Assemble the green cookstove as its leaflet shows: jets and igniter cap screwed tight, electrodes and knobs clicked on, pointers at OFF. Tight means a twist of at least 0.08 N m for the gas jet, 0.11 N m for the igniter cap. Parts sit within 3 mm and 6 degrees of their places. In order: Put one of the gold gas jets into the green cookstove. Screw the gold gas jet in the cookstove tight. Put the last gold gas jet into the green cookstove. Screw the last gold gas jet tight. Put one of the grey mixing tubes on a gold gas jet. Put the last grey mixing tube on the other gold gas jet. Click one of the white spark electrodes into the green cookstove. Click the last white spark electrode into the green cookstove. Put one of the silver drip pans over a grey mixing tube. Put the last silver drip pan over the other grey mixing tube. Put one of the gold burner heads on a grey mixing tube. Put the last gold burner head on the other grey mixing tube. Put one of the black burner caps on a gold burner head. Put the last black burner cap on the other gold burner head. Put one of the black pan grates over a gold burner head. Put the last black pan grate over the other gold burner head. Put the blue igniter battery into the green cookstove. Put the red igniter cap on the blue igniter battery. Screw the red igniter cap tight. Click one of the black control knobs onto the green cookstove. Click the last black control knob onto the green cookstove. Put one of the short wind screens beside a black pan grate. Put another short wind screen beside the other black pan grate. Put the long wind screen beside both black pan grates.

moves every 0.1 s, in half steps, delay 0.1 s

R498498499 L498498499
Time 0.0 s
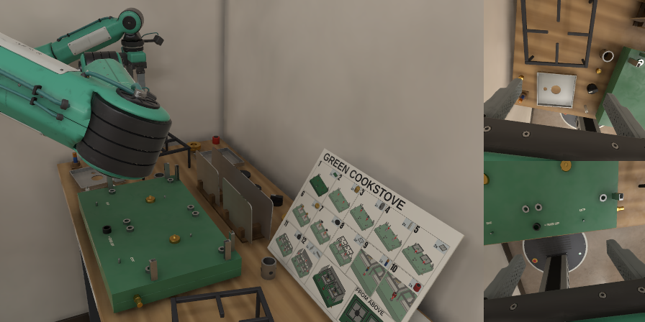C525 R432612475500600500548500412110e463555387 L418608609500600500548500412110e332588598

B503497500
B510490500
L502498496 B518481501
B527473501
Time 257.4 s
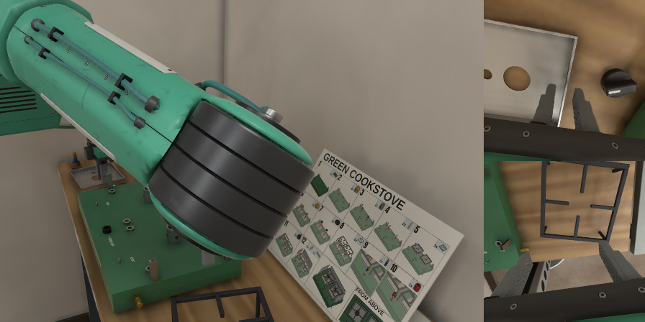C525 R483620415500600500548500412090e498540327 L393675578500600500555500416024e313600536

L499510497
hold
hold
hold
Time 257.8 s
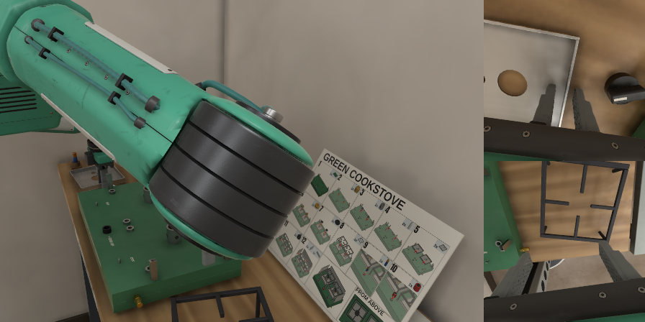C525 R483620415500600500548500412090e498540327 L393679578499600500555501416024e314601536

L500498500500500500476
hold
L498500499
hold
hold
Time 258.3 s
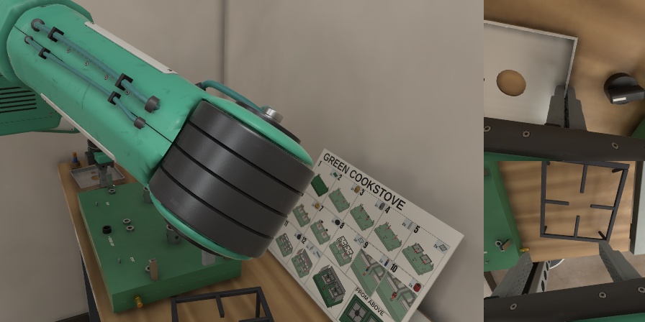C525 R483620415500600500548500412090e498540327 L393678578499600500555501416002e314601536

hold
L498492499
L498482499
L499472502
L498466499
L498462499
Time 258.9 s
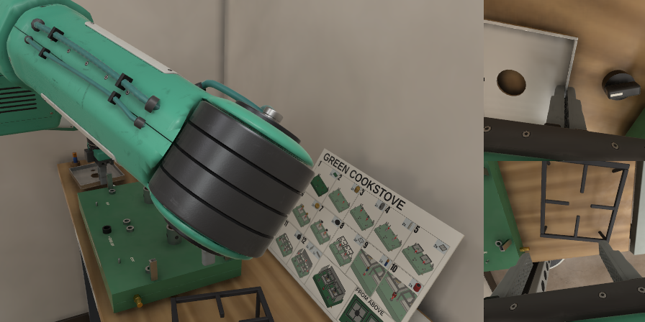C525 R483620415500600500548500412090e498540327 L393675578500600500555500416002e313600536

L498464499
L497474501
L500482500
L500490500
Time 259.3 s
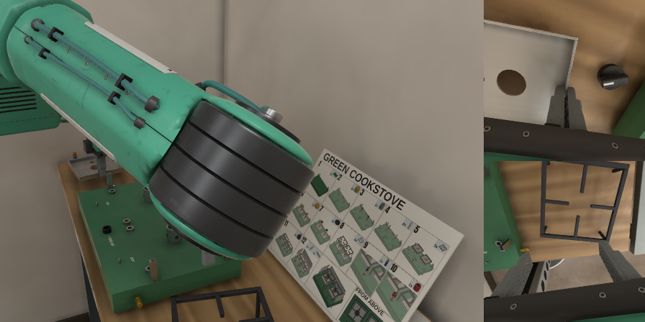C525 R483620415500600500548500412090e498540327 L393668578499600500554501416002e311598537

L498496499
hold
L498498499
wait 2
L498482499
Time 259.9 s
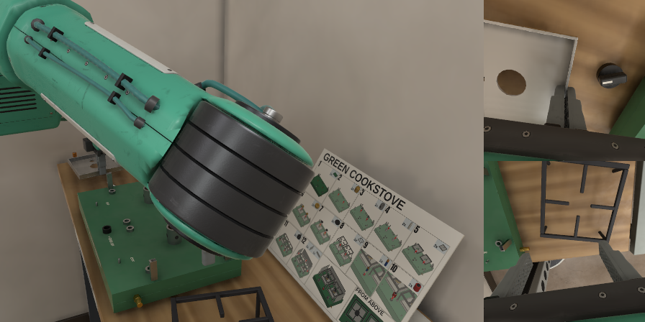C525 R483619415500600500548500412090e498540327 L393667578499600500555500416002e311598538

L498462499500502500500
L498446499500506500500e490490509
L496436498500506500500
L497430497500506500500
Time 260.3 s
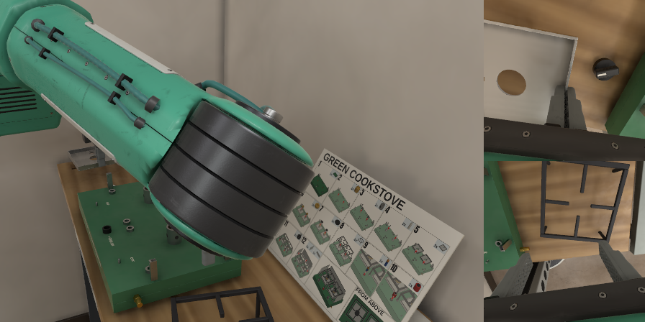C525 R483620415500600500548500412090e498540327 L393658578500600500552500415002e309596539

L502428494500508500500
L508440486500514500500
L512458477500520500500
L513476475500524500500
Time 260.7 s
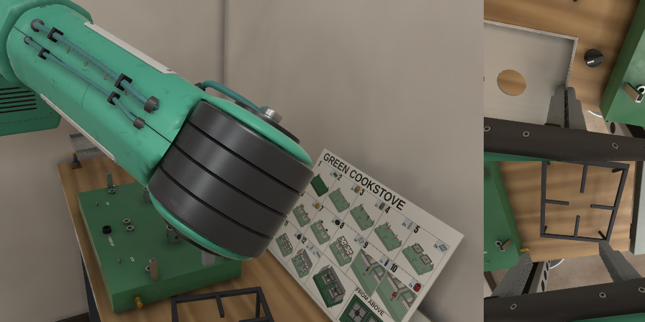C525 R483619415500600500548500412090e498540327 L394645576500600500545500411002e307593543

L513486475500528500500
L515490474500528500500
L517494470500528500500
L519498467500528500500
